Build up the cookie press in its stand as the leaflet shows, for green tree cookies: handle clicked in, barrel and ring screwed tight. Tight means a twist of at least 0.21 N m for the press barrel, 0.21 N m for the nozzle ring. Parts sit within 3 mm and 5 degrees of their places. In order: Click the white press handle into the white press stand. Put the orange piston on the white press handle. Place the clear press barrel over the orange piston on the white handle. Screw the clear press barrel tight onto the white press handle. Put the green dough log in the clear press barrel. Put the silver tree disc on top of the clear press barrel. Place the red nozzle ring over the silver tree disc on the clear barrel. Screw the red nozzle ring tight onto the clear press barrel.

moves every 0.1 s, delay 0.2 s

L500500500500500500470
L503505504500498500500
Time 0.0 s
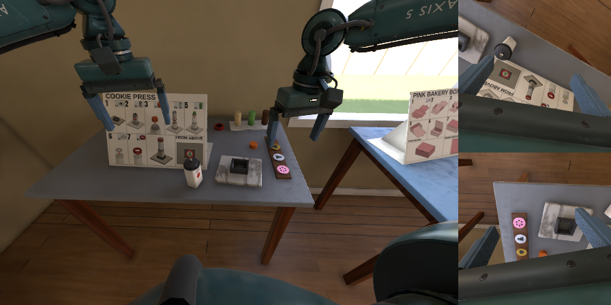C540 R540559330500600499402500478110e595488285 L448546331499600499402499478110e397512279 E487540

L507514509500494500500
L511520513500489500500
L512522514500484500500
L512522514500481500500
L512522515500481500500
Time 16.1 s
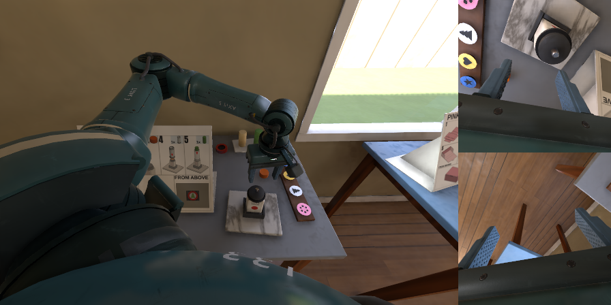C542 R605558251499600500427500569110e600487180 L526597332496599511403499475064e459529349 E543542

L518519538514470507500
L518520536513470508500
L518522534511470509500
L517526532510471510500
L514528526508476509500
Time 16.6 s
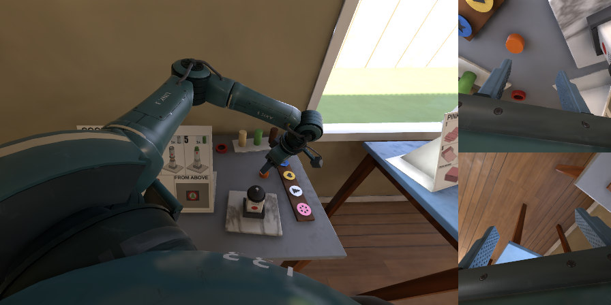C542 R605558251500600500427500569110e600487180 L536607351471592525432498426064e482534346 E543542

L509527516505486506500
L504522506502495502500
L501512502
hold
L501501500
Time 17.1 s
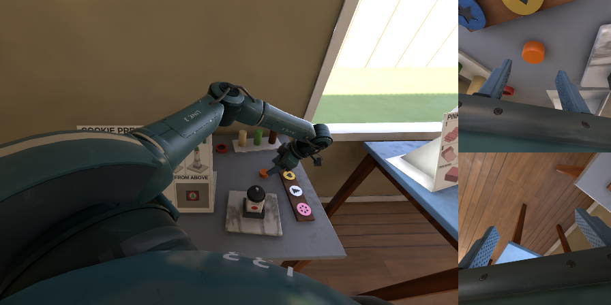C542 R605558251500600500427500568110e600487180 L540618359456587523452499412064e495543341 E543542

L500501500500500500500
hold
L499503501
L495510503
L491518505
L489523507
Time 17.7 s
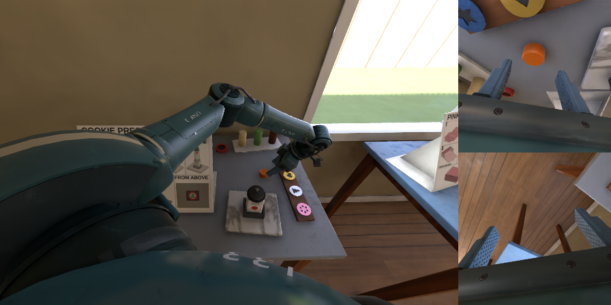C542 R605558251499600500427500569110e600487180 L540619359457587523452499412064e495544341 E543542

L489524508
L491519506
L494512503
hold
hold
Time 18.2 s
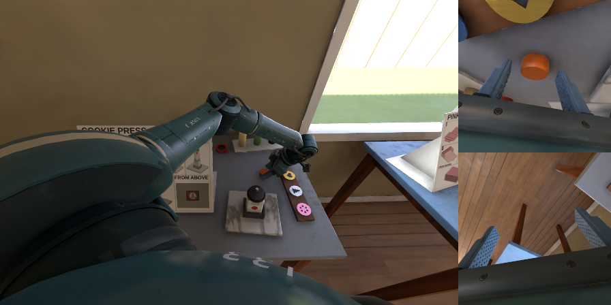C542 R605558251499600500427500569110e600487180 L535630362457587523452499412064e493550342 E543542

L500500500500500500468
hold
L500500500
hold
hold
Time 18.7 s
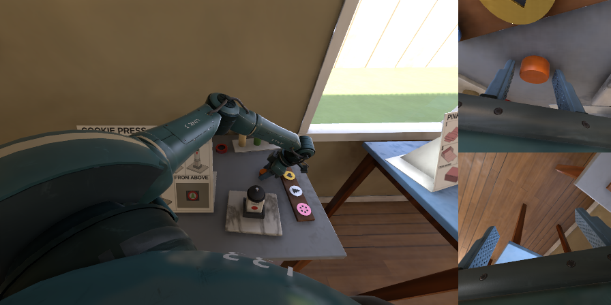C542 R605558251499600500427500569110e600487180 L534631363457587523452499412045e492550342 E543542

hold
hold
L500500500500500500493
L500500500500500500504
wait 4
L500488499
L499475496500498500500
L496463489500494500500
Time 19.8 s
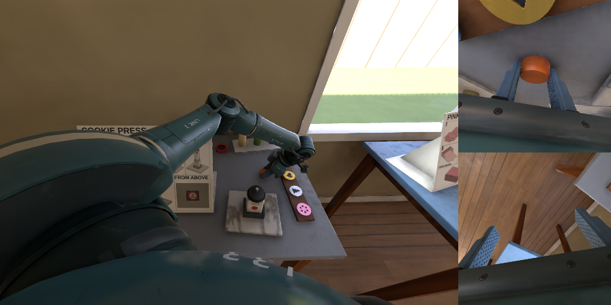C542 R605558251499600500427500569110e600487180 L534629362456587523452499412038e492549342 E543542

L492458480500489500500
L488457472500487500500
L485461466500486501500e485478505
L483465462499485501500e486478504
L483468459499485501500e490473501
